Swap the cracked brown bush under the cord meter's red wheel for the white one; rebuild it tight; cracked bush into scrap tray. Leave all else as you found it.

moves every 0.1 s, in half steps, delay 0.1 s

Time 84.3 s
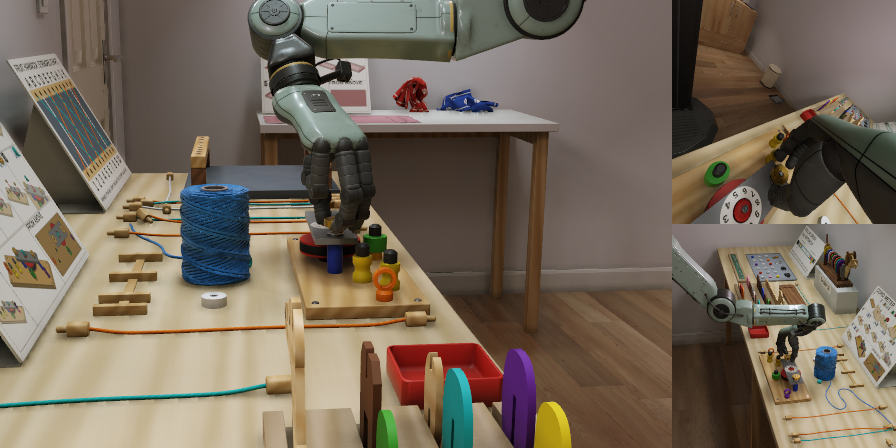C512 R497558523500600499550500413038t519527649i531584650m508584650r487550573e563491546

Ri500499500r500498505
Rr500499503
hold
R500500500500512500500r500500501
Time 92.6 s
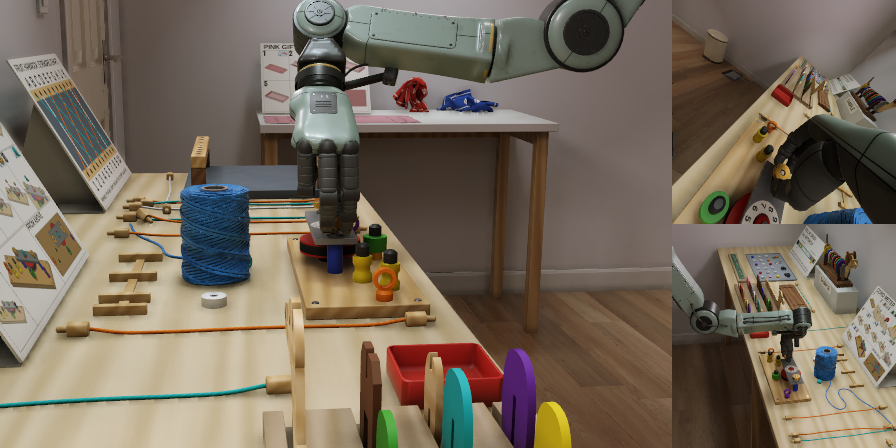C512 R497558523499600500512500401018t520537648i531574650m507574650r487551568e574499548

R499492498501454498500
R501492498501468498500
R501492498499482498500
R501492498499492498500
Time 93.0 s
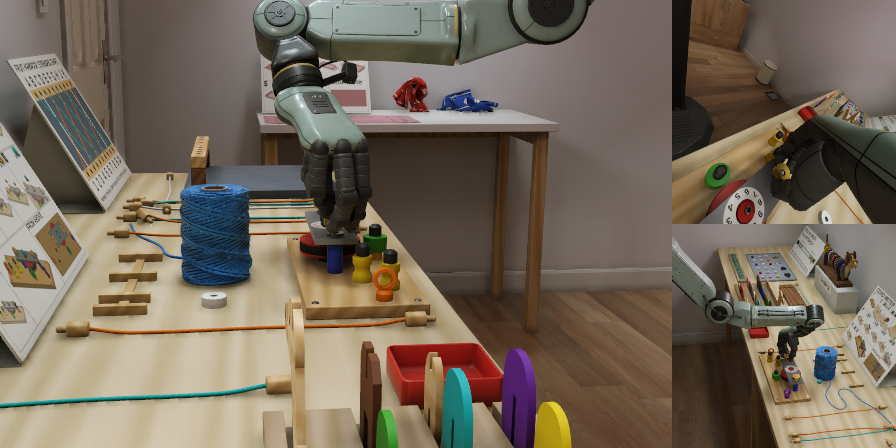C512 R497558523499600499547500412018t520537648i531574650m507574650r487551568e564492546

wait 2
Rt500515496i498493498m500493497
Rt500504499i500498499m500498499
Rt500499500i500501500m500501500
hold
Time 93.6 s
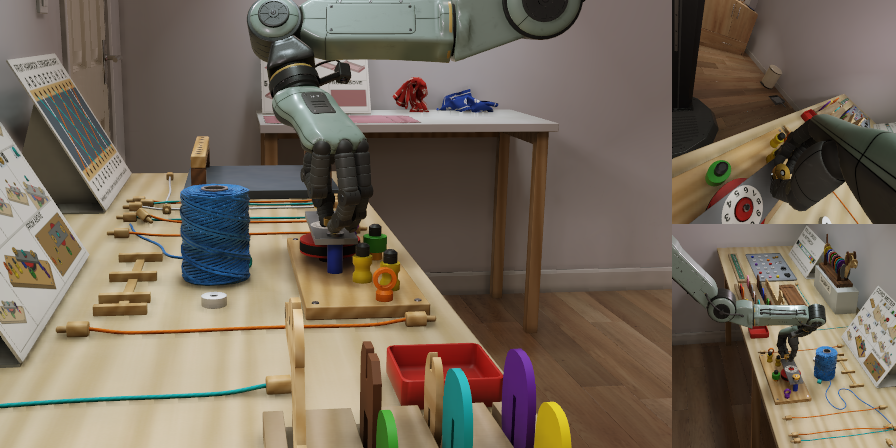C512 R497558523500600499550499414020t519536649i531575650m507575650r487551568e562490546

Ri500501500m500501500
Rt500500499i500501500m500501500
Rt500498500i500504500m500504500
Rt500494500i500507500m500508500r500498504
